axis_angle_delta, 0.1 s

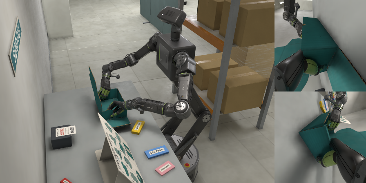R 536 -81 29, 54 14 -83, -11 99 10, 6, tips 15 39 123, 21 60 125, 4 60 125, -12 60 121, -28 61 110. L 522 154 33, 78 1 -63, -5 100 -5, 0, tips 16 -39 123, 21 -50 125, 3 -50 124, -13 -50 122, -30 -51 110. Base. Camera 792 1600 1119, -25 -81 -53, -95 30 -1

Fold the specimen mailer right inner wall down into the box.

right position: 0.0 0.0 -1.6; rotation: -1.00 -0.05 0.01 3.2; gripper: 0.3; thumb: 0.1 0.1 0.0; index: 0.0 -0.2 0.0; middle: 0.0 -0.1 -0.1; ring: 0.0 0.0 0.0; little: 0.1 -0.2 0.0
left position: 0.1 0.4 -1.1; rotation: -0.23 -0.96 0.15 2.2; thumb: 0.5 -3.8 -2.2; index: -0.3 2.3 -1.2; middle: 0.2 0.9 -0.5; ring: 0.1 0.6 -0.3; little: 0.2 0.4 -0.1
base: 0.0 0.0 0.0
